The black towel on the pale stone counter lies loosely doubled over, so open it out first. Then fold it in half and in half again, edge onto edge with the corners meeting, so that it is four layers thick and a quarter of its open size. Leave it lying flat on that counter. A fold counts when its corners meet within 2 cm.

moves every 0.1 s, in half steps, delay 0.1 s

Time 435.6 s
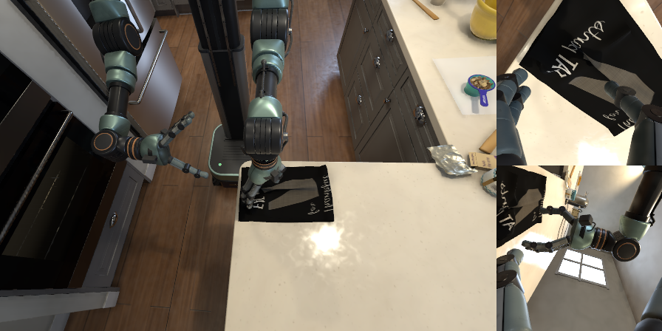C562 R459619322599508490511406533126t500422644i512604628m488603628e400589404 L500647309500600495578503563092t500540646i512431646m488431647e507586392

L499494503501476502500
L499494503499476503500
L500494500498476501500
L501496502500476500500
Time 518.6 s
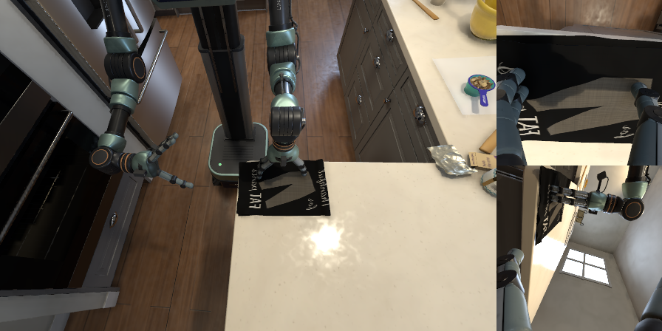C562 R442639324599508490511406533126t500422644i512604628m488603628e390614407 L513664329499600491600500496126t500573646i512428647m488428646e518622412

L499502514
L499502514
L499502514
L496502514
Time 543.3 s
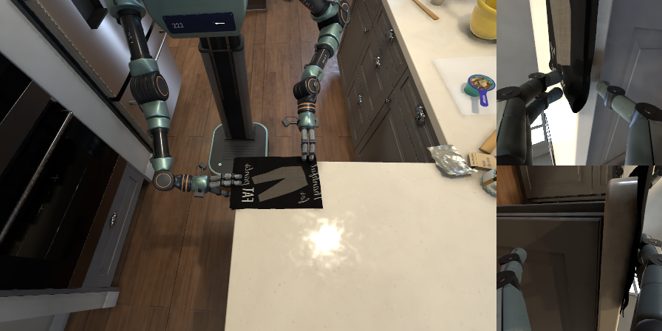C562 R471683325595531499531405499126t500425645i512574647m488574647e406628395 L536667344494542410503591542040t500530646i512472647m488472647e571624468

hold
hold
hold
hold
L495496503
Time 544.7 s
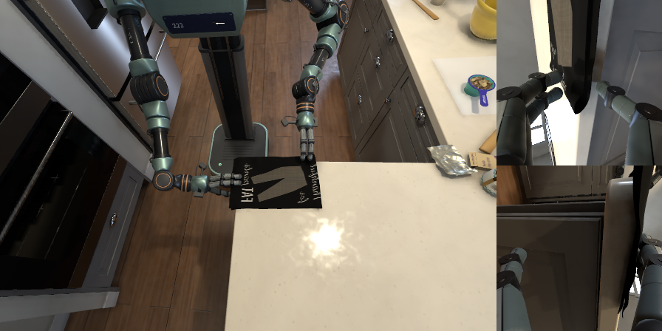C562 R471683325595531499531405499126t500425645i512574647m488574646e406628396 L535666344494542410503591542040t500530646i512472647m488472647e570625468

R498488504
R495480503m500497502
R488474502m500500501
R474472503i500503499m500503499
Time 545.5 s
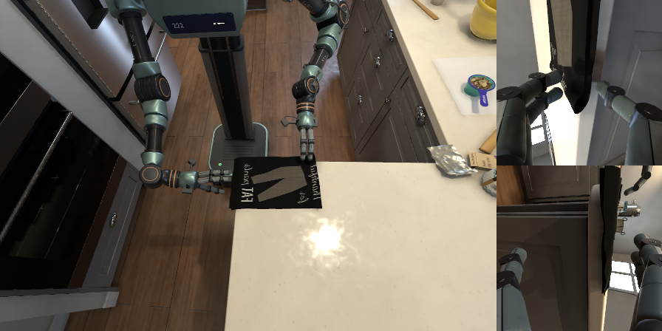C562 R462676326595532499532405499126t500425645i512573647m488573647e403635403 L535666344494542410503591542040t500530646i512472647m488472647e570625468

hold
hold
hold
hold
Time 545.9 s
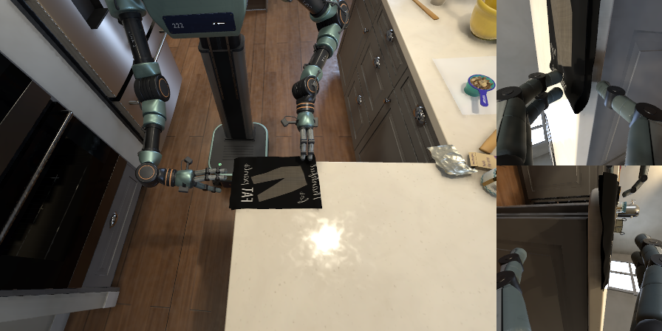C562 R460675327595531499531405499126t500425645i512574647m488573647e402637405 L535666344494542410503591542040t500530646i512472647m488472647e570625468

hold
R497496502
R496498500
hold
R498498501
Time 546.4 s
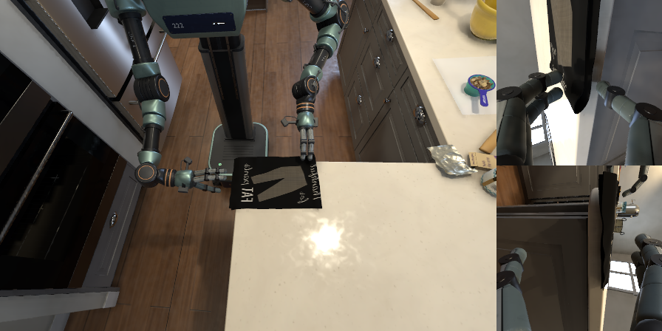C562 R460675327595531499531405499126t500425645i512574647m488573647e402637404 L535666344494542410503591542040t500530646i512472647m488472647e570625468

hold
hold
R496494509t500509500i500492500m500492500
R496490516t500512500i500488500m500489500
R496488521501498497500t500512500i500489500m500489500
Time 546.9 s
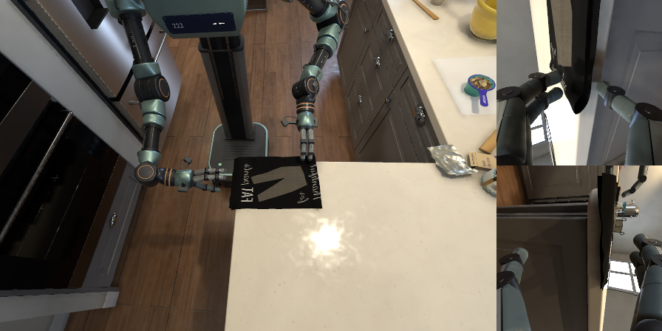C562 R460675327595531499531405499126t500427646i512572647m488572647e402637405 L535666344494542410503591542040t500530646i512472647m488472647e570625468

R497486523503496494500t500509499i500490499m500490499
R497488523505494493500t500507500i500490500m500490500
R499488523506492490500t500506500i500489500m500490500
R501488522506492490500t500506500i500488500m500489500
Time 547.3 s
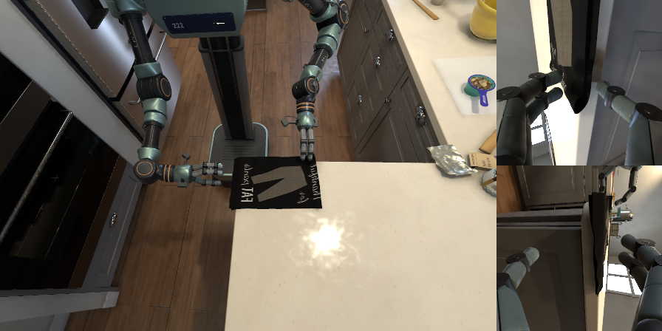C562 R459672332596527503527404498097t500442646i512556647m488556647e401640408 L535666344494542410503591542040t500530646i512472647m488472647e570625468

R501488522506492490500t500506500i500489500m500489500
R501490522506492490500t500507500i500489500m500489500
R503490521506492490500t500508500i500488500m500489500
R505492520506492490500t500508500i500489500m500489500
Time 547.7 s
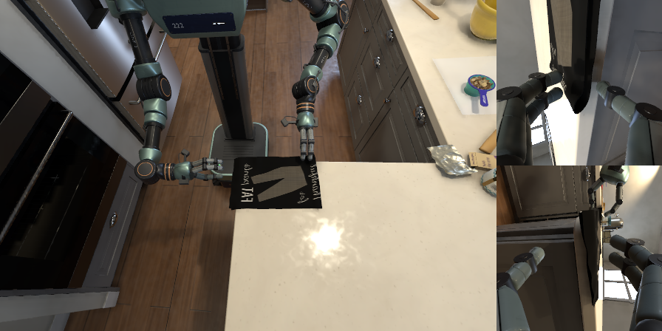C562 R460670337598519510520402495077t500449646i512543647m488543647e401640409 L535666344494542410503591542040t500530646i512472647m488472647e570625468

R508492518506492490500t500508500i500495500m500495500
R509494516506492490500t500509500i500496500m500495500
R510494513506492490500t500509500
R511496512507494492500t500501500i500497500
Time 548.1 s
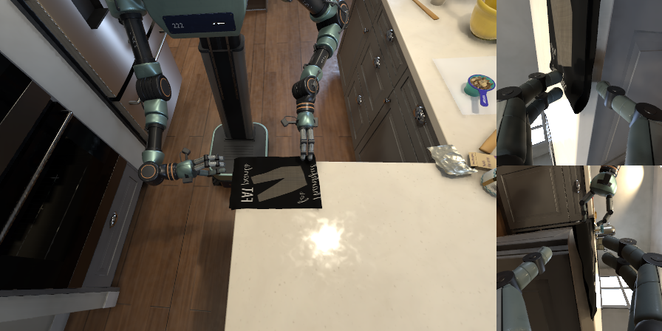C562 R462669340598511516513401491059t500459646i512535647m488535647e402639407 L535666344494542410503591542040t500530646i512472647m488472647e570625468

R511496512507494492500t500504499i500494499m500494499
R509498508505494493500t500501500i500499500m500499500
R507498505502496496500t500505499i500498499m500497499
Rt500503500i500502500m500502500
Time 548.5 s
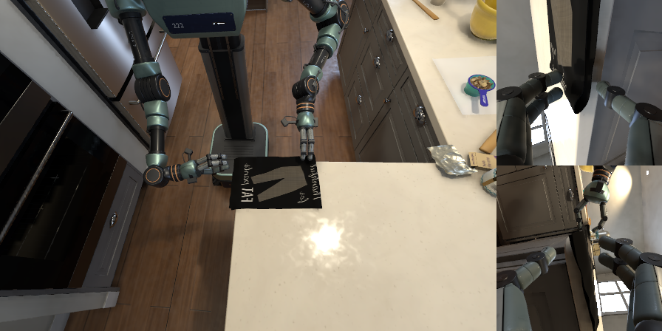C562 R465668342598505521508401487051t500463645i512531647m488532647e403636404 L535666344494542410503591542040t500530646i512472647m488472647e570625468

hold
Rm500502500
hold
R501498502
R511498503 L501498502
R521496504
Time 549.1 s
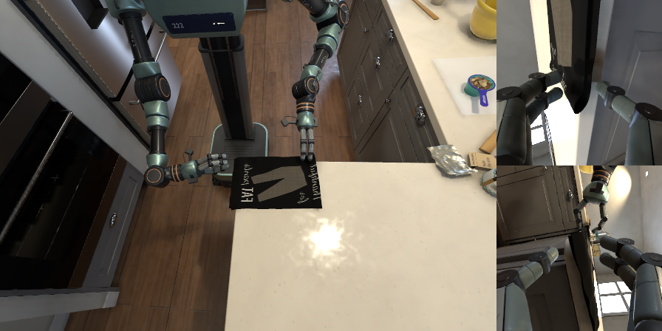C562 R465669342598505521508401487050t500466645i512533646m488533646e403636403 L535666344494542410503591542040t500530646i512472647m488472647e570625468

R525498507 L504496502
R522498506 L504496502
R514498504
R504496502
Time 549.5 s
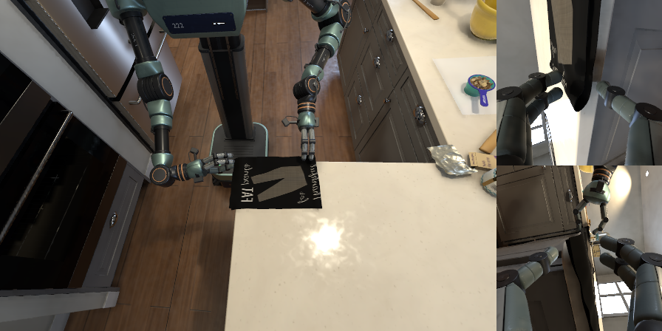C562 R471668343598505521508401487050t500466645i512533646m488533646e406636404 L536666344494542410503591542040t500530646i512472647m488472647e571624468

hold
hold
R499498503
R502498503
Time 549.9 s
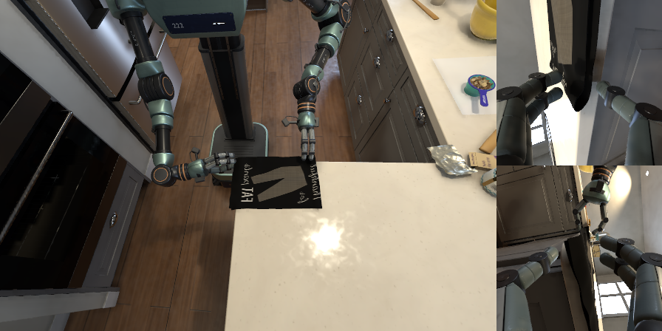C562 R471668343598505521508401487050t500466645i512533646m488533646e406636404 L535666344494542410503591542040t500530646i512472647m488472647e571624468

R506498503
R506498503
R505496501
R505498501
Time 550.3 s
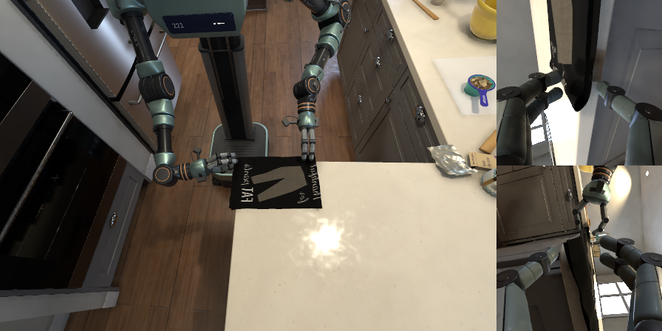C562 R473668343598505521508401487050t500466645i512533646m488533646e407636404 L536666344494542410503591542040t500530646i512472647m488472647e571624468

R506498503
hold
hold
hold
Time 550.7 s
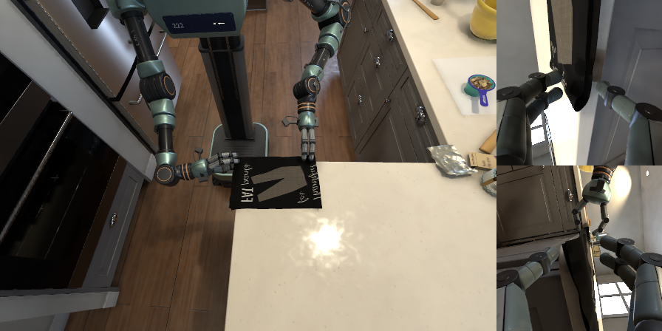C562 R474668343598505521508401487050t500466645i512533646m488533646e408635404 L536666344494542410503591542040t500530646i512472647m488472647e571624468

R499496503t500504500i500495500m500495500 Lt500494500i500505500m500505500
R499494503
R499492503t500504500m500495500 Lt500494500i500505500m500505500
Rt500504500i500495500m500495500 Lt500494500i500505500m500505500
R499494503t500504500i500495500m500495500 Lt500494500i500505500m500505500
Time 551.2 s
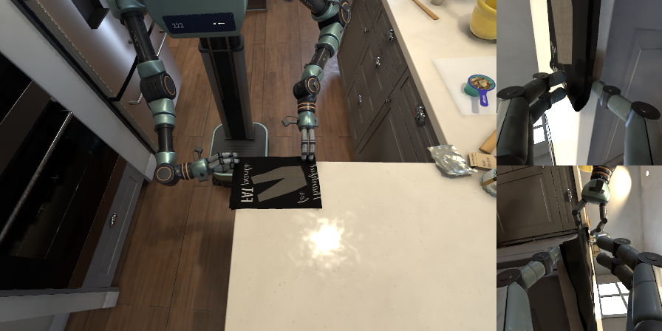C562 R474667343598505521508401487042t500469645i512528646m488529647e408636404 L536666344494542410503591542030t500524646i512477647m488477647e571624468

R499492503t500504500m500495500 Lt500494500i500505500m500505500
Rt500504500i500495500m500495500 Lt500494500i500505500m500505500
Rt500504500i500495500m500495500 Lt500494500i500505500m500505500
R497498502t500504500m500495500 Lt500494500i500505500m500505500
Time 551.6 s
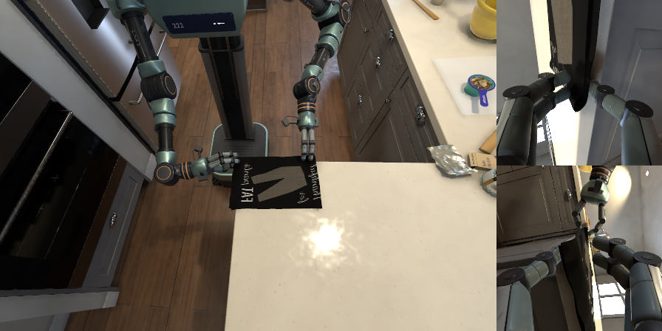C562 R474667343598505521508401487032t500474645i512523646m488523646e408636405 L536666344494542410503591542017t500516646i512483647m488483647e571624468

Rt500504500i500495500m500495500 Lt500494500i500505500m500505500
Rt500504500i500495500m500495500 Lt500494500i500505500m500505500
Rt500504500m500495500 Lt500494500i500505500m500505500
Rt500504500i500495500m500495500 Lt500494500i500505500m500506500
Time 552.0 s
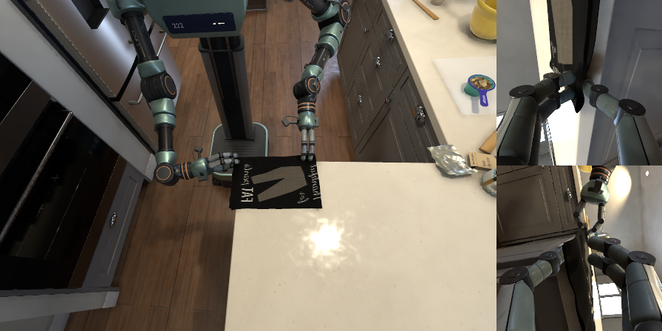C562 R474667343598505521508401487021t500479645i512517646m488517647e408636405 L536666344494542410503591542004t500509646i512488647m488488647e571624468

Rt500504500i500495500m500495500 Lt500494500i500505500m500506500
Rt500504500i500495500m500495500 Lt500494499i500506499m500506499
Rt500504500i500495500m500495500 Lt500497499i500507499m500508499
Rt500504500i500495500m500495500 Li500508499m500504498
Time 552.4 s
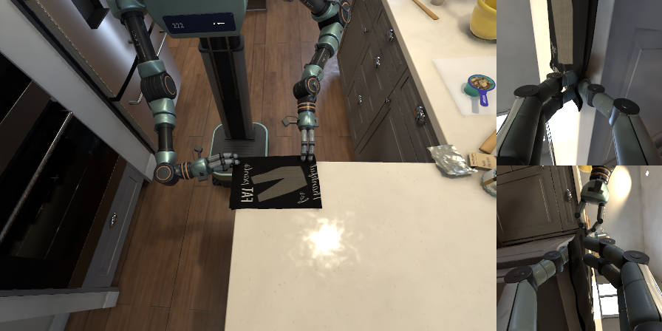C562 R474667343598505521508401487011t500483645i512512646m488512647e408636405 L536666344494542410503591542000t500507647i512490648m488490648e571624468

Rt500504500i500495500m500495500 Lt500494497i500504498m500505498
Rt500504500i500495500m500495500 Lt500489496i500506497m500507497
Rt500504500i500495500m500495500 Lt500486494i500508496m500510496
Rt500504500i500495500m500495500
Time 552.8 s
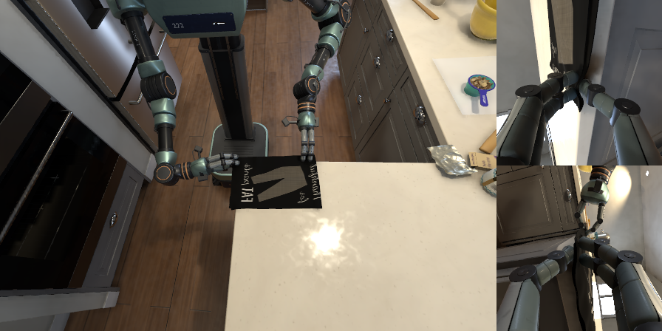C562 R474667343598505521508401487002t500488645i512507647m488506647e408636405 L535666344494542410503591542000t500507647i512491648m488490648e571624468

Rt500505500i500495500m500494500
Rt500505500i500495500m500494499
Rt500506499m500496498
Rt500505498i500496498m500493497
Rt500509496i500493496m500490496
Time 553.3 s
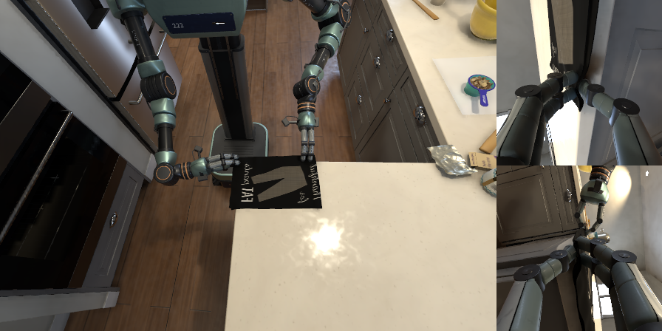C562 R474667343598505521507401487000t500490647i512504647m488506648e408636405 L536666344494542410503591542000t500507647i512491648m488490648e571624468

Rt500511495i500491495m500488495
Ri500491496
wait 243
Rt500511495i500490496m500487495 Lt500486494i500510496m500511496
R499500503502500499500t500515493i500488494m500485493 Lt500483491i500513494m500514494
R499496503507498496500m500484493 L501496502
R498494501511496496500i500488494 L501490502502500499500t500483491
R498490501520498498500 L500486500504500500500
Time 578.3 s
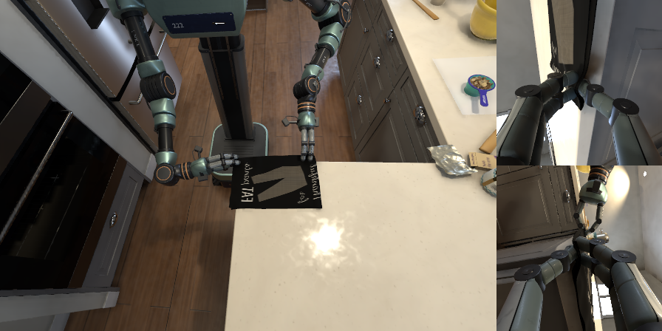C562 R474666343598503522506401485000t500491646i512503647m488505648e408635404 L536666344494542410503591542000t500506647i512491647m488490648e571624468

R500486500524500498500t500511495i500491496m500488495 L499482498506500499500
R499484498524502498500t500508496i500493497m500492496 L498480497506500499500
R498482497525502500500 L497478495507500500500
R496484498525502500500m500492496 L499478494509500500500
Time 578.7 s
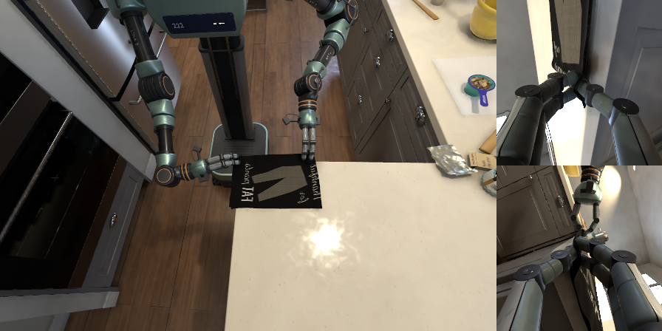C562 R475664342598497522504405469000t500490646i512503647m488503648e408634402 L536663343495546411503589546000t500506647i512491647m488491648e576620464

R498484497524504498500 L499478494509500500500
R497484495526504497500 L498480492509500500500
R496484493526504497500t500510496m500492496 L499482489509500500500
R497486490524504498500i500492496 L499482489511500499500
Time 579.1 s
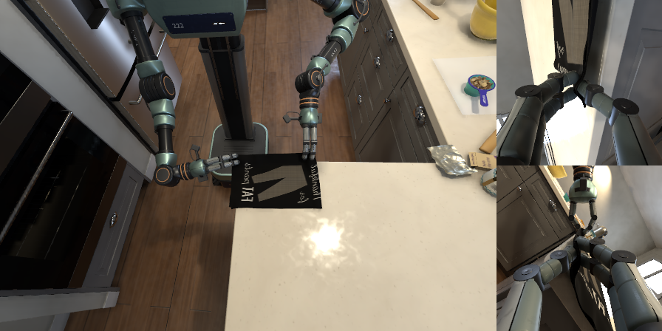C562 R474661341598493519503412453000t500490646i512503647m488503648e408635403 L536660342495551414503586551000t500506647i512491647m488491648e581614458

R496486489524504498500m500491496 L500480488511500499500
R496486489526504497500 L499480487511500499500
R498486488526504497500t500511496 L498482485511500499500
R498486488526504497500i500491496 L498484485511500499500
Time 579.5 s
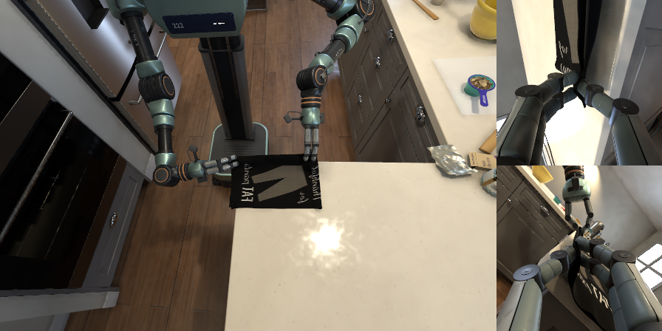C562 R474658338598487514499424435000t500490646i512503647m488503648e407635403 L536656338495559419504581559000t500506647i512492647m488491648e582613452

R497486486526504497500 L500482484512500500500
R497488486526506497500t500511495m500490496 L499482482512500500500
R497488486524506498500 L497484483512500498500
R497490486524504498500t500512495m500490495 L498486480512500498500
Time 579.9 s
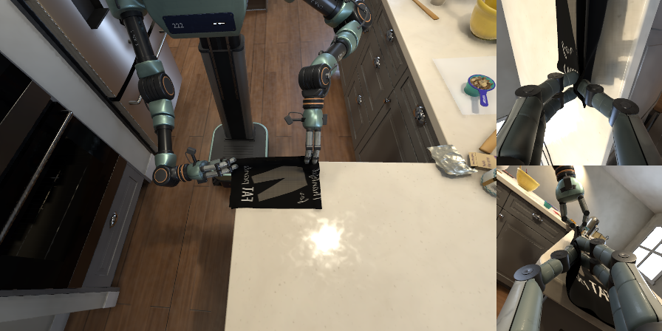C562 R474655334598483507495438421000t500490646i512503647m488503648e407635403 L536653334495566425504575566000t500506647i512492647m488491648e579618446

R497490483525504495500i500490496 L497486479513500499500
R497490483526506497500m500489495 L499488478513500499500
R497490483526506497500t500512494i500490495 L497490479512500498500
R498492485526506497500t500513494 L499492478512500498500
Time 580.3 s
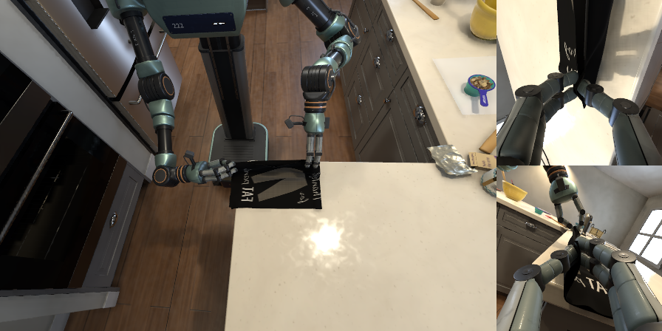C562 R474653330598480500491455411000t500490646i512503648m488503648e407635403 L535650329496573432505568573000t500506647i512492647m488491648e572628439

R497492483525506495500i500490495 L499492478513500499500
R499494482525506495500 L497492479513500499500
R499496482526504497500i500489495 L497492479513500499500
R498496488520504498500t500514494m500488494 L497492483511500499500
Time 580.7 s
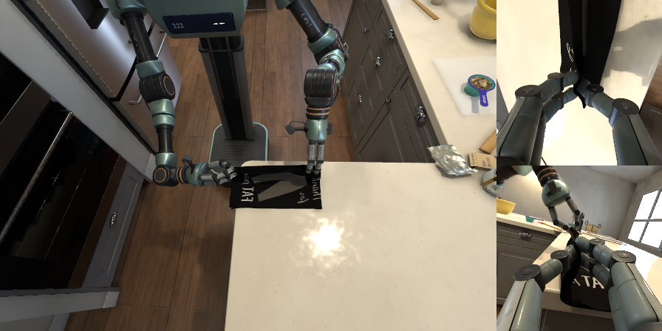C562 R474652325597477491485473405000t500490646i512503647m488503648e408635403 L535649324496580440506560580000t500506647i512492647m488491648e562634428

R497496490514504497500 L497494490506500499500
L498496497504498500500
Rt500514493
Ri500488494 L499498503500500500500
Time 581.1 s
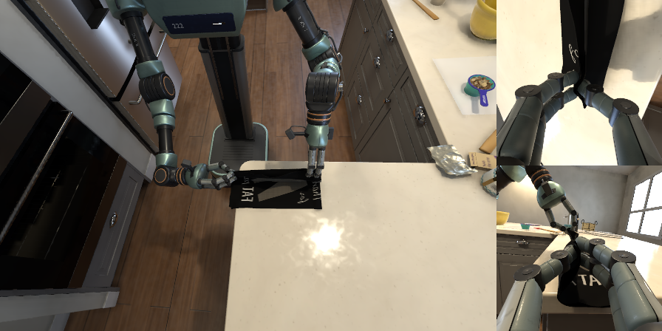C562 R473652322596477487483485403000t500490646i512503647m488503648e408635403 L535649321497584445506555583000t500506647i512492647m488491648e557636422

R499498503501500502500t500515493m500487494
hold
hold
hold
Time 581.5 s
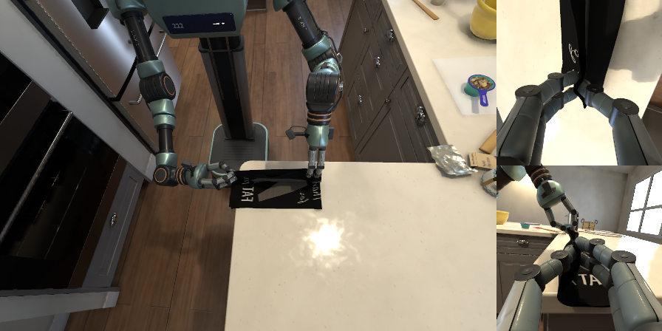C562 R474652322597477487483485403000t500490646i512503647m488503648e408635404 L535649321496584445506555583000t500506647i512492647m488491648e557636422

hold
R498496504
hold
hold
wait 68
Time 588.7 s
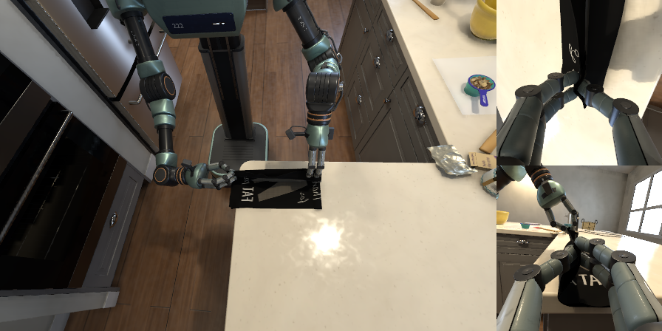C562 R474652322597477487483485403000t500490646i512503647m488503648e408635404 L535649321496584445506555583000t500506647i512492647m488491648e557636422

hold
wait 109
R497496502503500498500 L498496497502500499500
R496494498510500497500 L498496492506500499500
R495496491517502497500 L498496485509500500500
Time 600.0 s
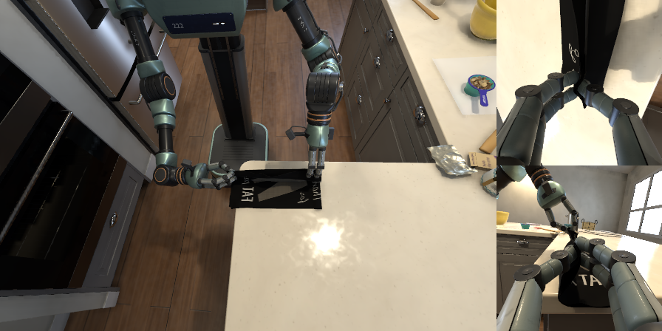C562 R474652322596477487483486402000t500491646i512503647m488503648e408635404 L535649321497584446506554584000t500506647i512492647m488491648e556637421

R497498486520502498500 L498496480511500499500
R497500486521504497500 L498498480513500499500
R497500486523504496500 L499500482513500499500
R498500488523504496500 L498500485513500499500
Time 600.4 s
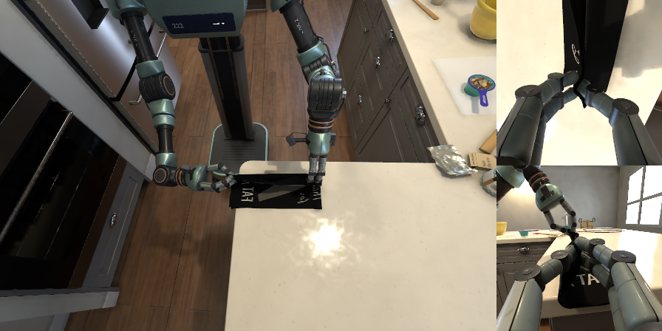C562 R473652319596477482481500402000t500491646i512503647m488503648e408635403 L535649317497588453506547588000t500506647i512492647m488491648e549637412

R498498488521504497500 L498498485512500498500
R498500488521504497500 L497500483512500498500
R498502488523504496500 L498502485513500499500
R498504488523502496500 L498504485513500499500
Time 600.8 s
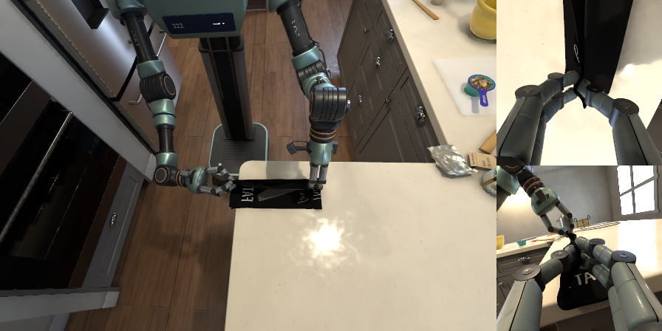C562 R473652316595478476479516404000t500490646i512503647m488503648e408635404 L535649313498592461507539592000t500506647i512492647m488491648e543635404

R497504490521502497500 L498504485512500498500
R497502490521504497500 L499504487512500498500
R498502492521502497500 L498506488515500498500
R498504492521502497500 L499506489515500498500
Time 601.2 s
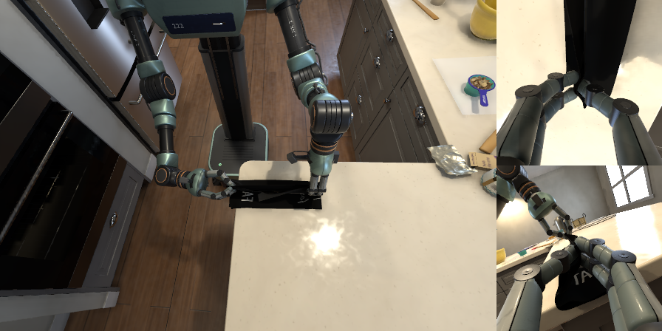C562 R473654312593481470477535409000t500490646i512503647m488503648e408635403 L535651309498596472507528596000t500506647i512492647m488491648e538632396

R496506493523502496500 L498506488513500499500
R497506495523502496500 L499508489513498499500
R498504497521502497500 L499508494513500499500
R498506497521500497500 L499508494513500499500
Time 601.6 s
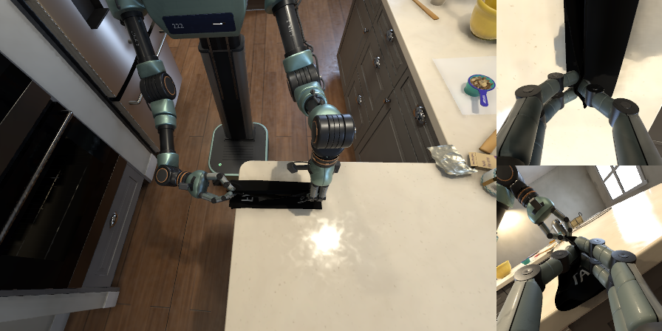C562 R473655310592484465478551417000t500490646i512503647m488503648e409635404 L534654306499599483507517598000t500506647i512492647m488491648e533628390

R496508498521500497500 L500508493515500498500
R496508498521500497500 L499510494515500498500
R497508499521500497500 L498510497514500497500
R497508499522500499500 L499510498512500498500
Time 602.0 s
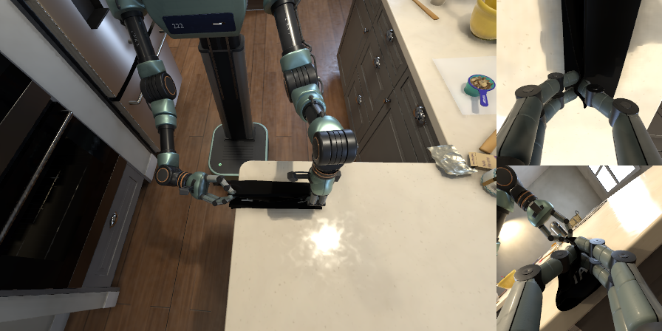C562 R473658308592488463479564426000t500490646i512503647m488503648e409635403 L534656305500600495507505600000t500506647i512492647m488491648e530622384

R497508502522500499500 L499510498513500499500
R498504504517500497500 L498508501512500500500
R498504504511500499500 L498504504509500500500
R498502504506500499500
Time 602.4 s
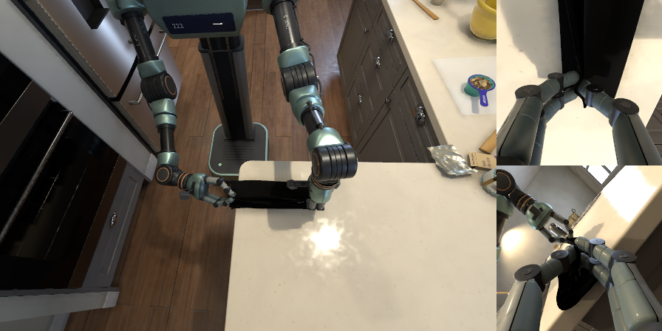C562 R473660308592492462480574436000t500490646i512503647m488503648e409635404 L534659304500600504507496600000t500506647i512492647m488492648e527617379

L499498503
hold
hold
hold
L499498505
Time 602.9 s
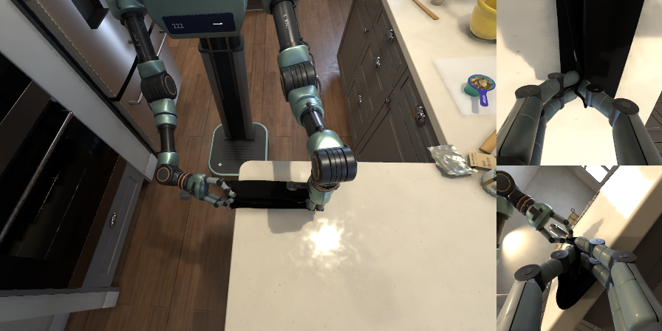C562 R473661308592493461480577439000t500490646i512503647m488503648e409635404 L534660304501600507507493600000t500506647i512492647m488492648e527616379

L497500506
L497500506
L497498506
L497498506
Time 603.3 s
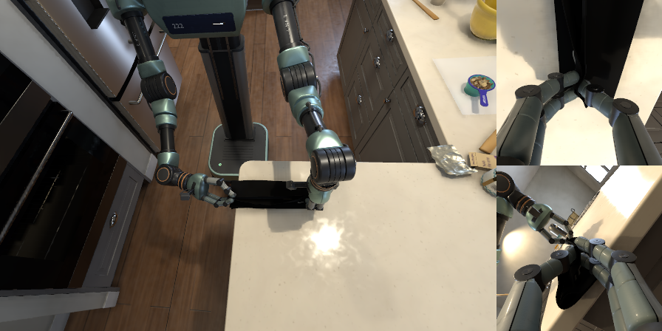C562 R473661308592493461480577439000t500490646i512503647m488503648e409635404 L534660305501600507507493600000t500506647i512492647m488492648e527617379

hold
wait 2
R499496503t500513494i500490495m500489494
R498494501t500505497i500499498m500499497
R495494503t500496499i500509499m500509499
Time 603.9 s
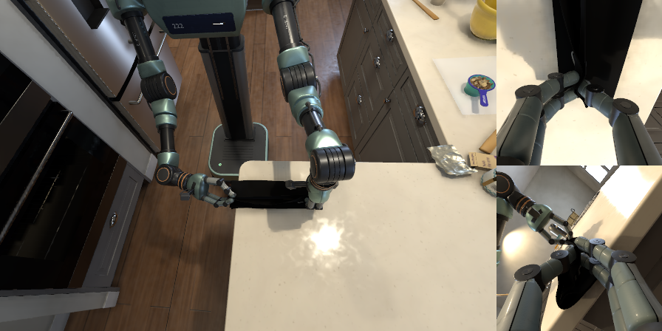C562 R473661308592493461480577439000t500490646i512503647m488503648e409635404 L534660305501600507507493600000t500506647i512492647m488492648e527617380

R491496505t500492500i500512499m500513499
R489496504t500491500i500513499m500513499
R486496503t500494500i500508500m500508500
R483496503t500498500i500503500m500503500
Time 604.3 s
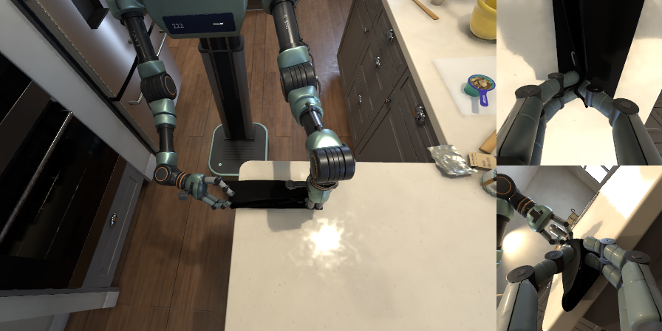C562 R471660308592493461480577439014t500483646i512515646m488515646e408636405 L534660305501600507507493600000t500505647i512492647m488492648e527617380

R481496504
R480496505t500501500
R476496507
R470494508
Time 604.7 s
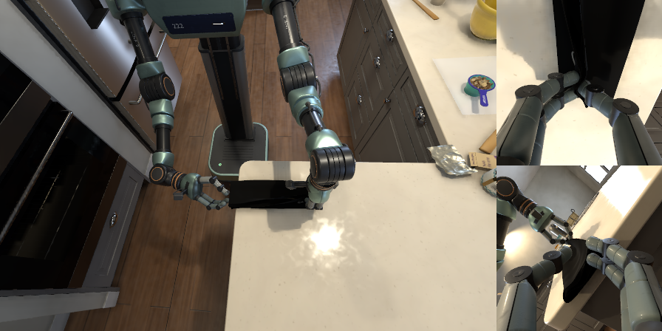C562 R468660308592493461480577439017t500482645i512516646m488516646e406637405 L534660305501600507507493600000t500505647i512492647m488492648e527617380

R465494511
R464492509
R467492507
R476494507
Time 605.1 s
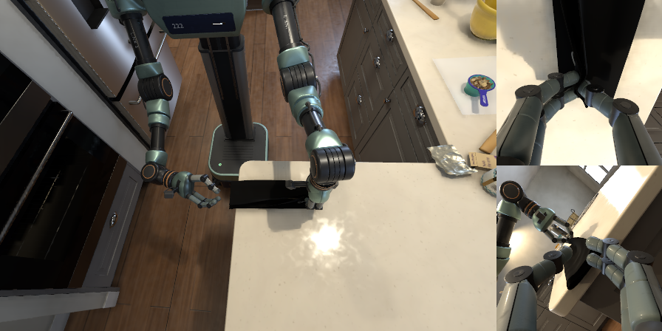C562 R460659309592493461480577439016t500483645i512516646m488516646e403639408 L534660305501600507507493600000t500505647i512492647m488492648e527617380

R482496508
R490496506
hold
hold
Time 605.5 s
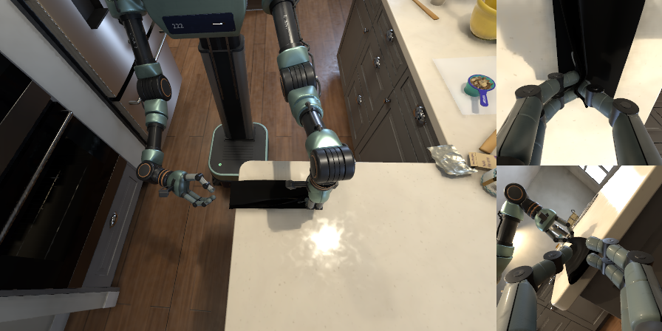C562 R457659310592493461480577439016t500483645i512516646m488516646e401641410 L534660305501600507507493600000t500505647i512492647m488492648e527617380

hold
hold
hold
R501498502
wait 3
Li500496500m500496500
Li500495500
